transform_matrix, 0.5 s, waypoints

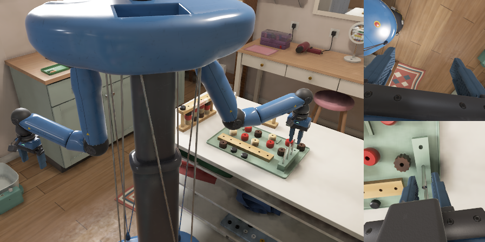R 58 -690 920, -1 -3 -100, -77 -64 2, 26. L 219 471 882, 0 0 -100, 64 77 0, 94. Base. Camera -1007 152 1768, 82 -23 -52, -26 -97 2
right matrix: 0.643 -0.766 -0.006 0.058 -0.766 -0.642 -0.031 -0.690 0.020 0.025 -0.999 0.920; gripper: 0.026
left matrix: -0.765 0.644 0.002 0.219 0.644 0.765 -0.001 0.471 -0.002 0.001 -1.000 0.882; gripper: 0.094
base: 0.000 0.000 0.000

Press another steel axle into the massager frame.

right matrix: 0.636 -0.772 -0.001 0.057 -0.772 -0.636 -0.004 -0.687 0.002 0.003 -1.000 0.886; gripper: 0.030
left matrix: -0.765 0.644 0.002 0.219 0.644 0.765 -0.002 0.471 -0.002 0.000 -1.000 0.882
